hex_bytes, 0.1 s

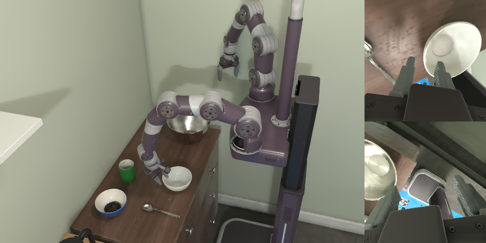R 206 1006 1784, -4 100 8, 92 0 40, 94. L -159 1227 1219, 23 95 21, 72 -31 63, 36. Camera 1349, -3 59 81, 100 5 0

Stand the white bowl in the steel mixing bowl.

8008008008008008000008037EA8658008008009E9
